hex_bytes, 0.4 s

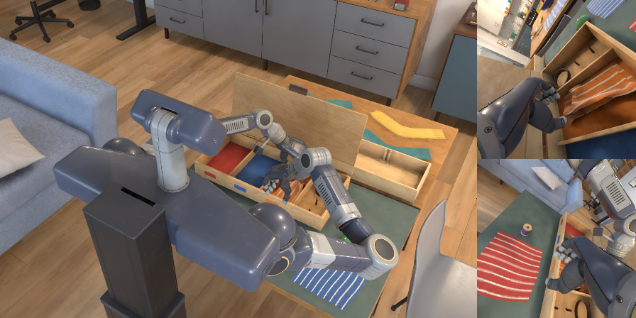R 120 1064 1037, 1 100 0, -73 1 68, 50, tips 14 15 124, 21 79 126, 4 79 126, -13 80 122, -27 82 110. L 202 1135 1250, 16 97 19, -90 6 42, 41, tips 15 -19 124, 21 -75 125, 4 -75 125, -12 -75 122, -28 -78 109. Base. Camera 1207, 0 66 75, 100 0 0

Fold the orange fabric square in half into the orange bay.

8008008008008008007AC8008008008008008008008008008008008008008008008367E29657F47F480A9DF8007F6800800826800806813800800800800800810800800800800
